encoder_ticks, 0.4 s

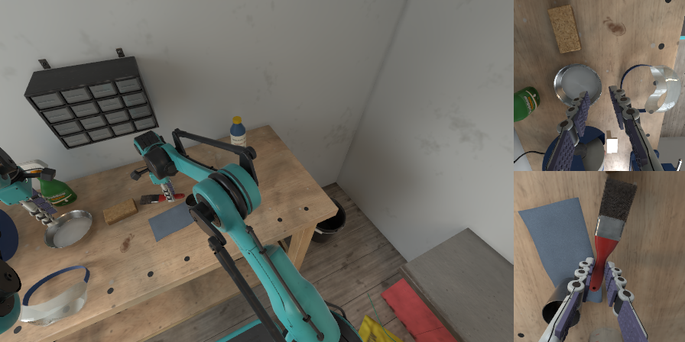R joints -19 51 112 0 90 -56, 676 40 63, 0 0 -100, 96 -27 0, 19. L joints 17 35 100 0 90 -97, 630 360 202, 0 0 -100, -99 -17 0, 35. Torso joints 159. Camera 48 -32 786, 61 -29 -74, -42 -91 0
1836,2632,3328,2049,3072,1416,19,2240,2442,3185,2047,3071,943,35,159

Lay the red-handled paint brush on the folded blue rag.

1829,2609,3350,2049,3073,1204,0,2240,2441,3185,2047,3071,943,35,159
